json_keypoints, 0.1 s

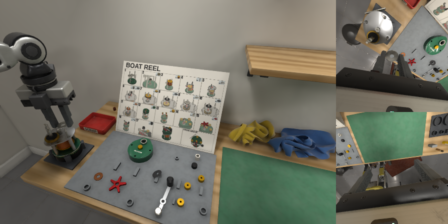R 370 -330 363, 0 0 -100, 0 -100 0, 110. L 418 407 177, 0 0 -100, 31 -95 0, 31. Base. Head 13 36. Camera 125 20 482, 79 18 -58, 23 -97 0
{"right": {"points": [369.6, -330.3, 482.5, 369.7, -265.2, 362.6, 369.7, -395.2, 362.5]}, "left": {"points": [417.5, 407.3, 297.2, 425.5, 382.3, 177.3, 409.7, 431.3, 177.1]}, "base": [0.0, 0.0, 0.000], "head": [0.229, 0.621]}

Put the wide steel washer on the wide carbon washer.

{"right": {"points": [369.9, -330.1, 482.7, 369.9, -265.1, 362.7, 369.9, -395.1, 362.7]}, "left": {"points": [418.0, 453.2, 313.3, 427.4, 431.0, 193.3, 408.5, 475.6, 193.3]}, "base": [-0.1, 0.0, 0.000]}
